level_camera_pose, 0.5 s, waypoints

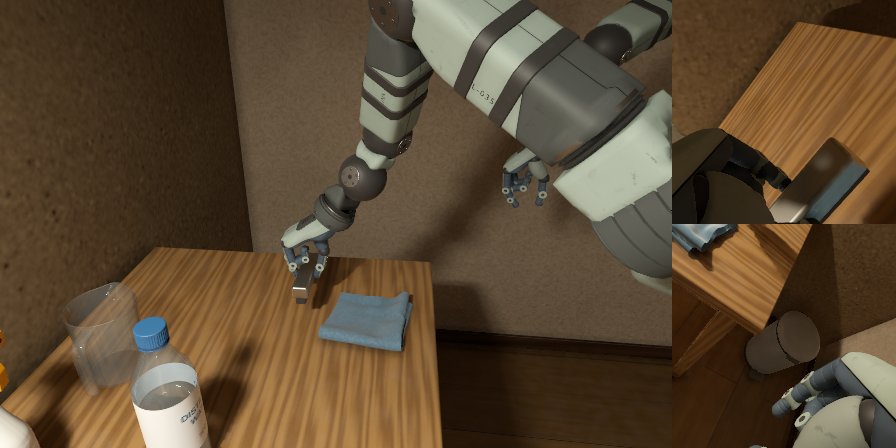R 339 358 782, 23 96 -12, -85 26 45, 16, tips 12 19 104, 12 59 105, 5 37 63, -8 34 55. L -60 424 664, 1 100 0, 99 -1 -16, 12, tips 13 -21 104, 13 -55 105, 6 -37 53, -8 -35 47. Camera 504, -1 45 89, 100 2 0
R585589446523596488415526545016t500500500i500500500m500500500r500500500 L485606416501600500599499484012t500500500i500500500m500500500r500500500

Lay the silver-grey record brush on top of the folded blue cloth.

R585589445523597488415526545016m500500499 L500606411501600500596500528000t501488497i502511497r500501501
